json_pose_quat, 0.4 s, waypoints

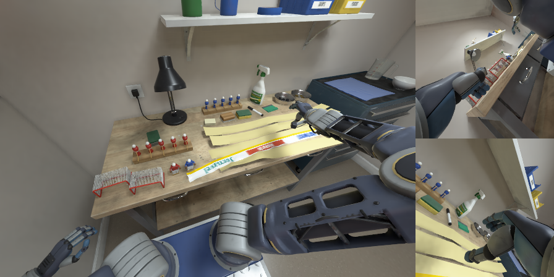R 542 -592 1064, 51 -20 -84, 78 -32 55, 66, tips 12 0 105, 18 79 105, 3 79 105, -10 79 102. L 354 332 876, 51 -53 -67, -47 48 -74, 0, tips 42 -73 65, 18 -62 105, 3 -62 105, -10 -63 102. Head -18 45. Camera 138 -25 1461, 67 -22 -71, -31 -95 0
{"right": {"position": [0.542, -0.592, 1.064], "rotation": [0.235, 0.794, 0.536, 0.162], "gripper": 0.066, "thumb": [0.012, 0.000, 0.105], "index": [0.018, 0.079, 0.105], "middle": [0.003, 0.079, 0.105], "ring": [-0.010, 0.079, 0.102]}, "left": {"position": [0.354, 0.332, 0.876], "rotation": [0.152, -0.343, 0.848, -0.376], "gripper": 0.000, "thumb": [0.042, -0.073, 0.065], "index": [0.018, -0.062, 0.105], "middle": [0.003, -0.062, 0.105], "ring": [-0.010, -0.063, 0.102]}, "head": [-0.313, 0.785]}

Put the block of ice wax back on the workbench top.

{"right": {"position": [0.539, -0.639, 1.070], "rotation": [0.246, 0.781, 0.548, 0.168], "thumb": [0.012, -0.001, 0.105], "ring": [-0.010, 0.079, 0.103]}, "left": {"position": [0.354, 0.332, 0.875], "thumb": [0.043, -0.073, 0.065], "middle": [0.003, -0.062, 0.106]}}
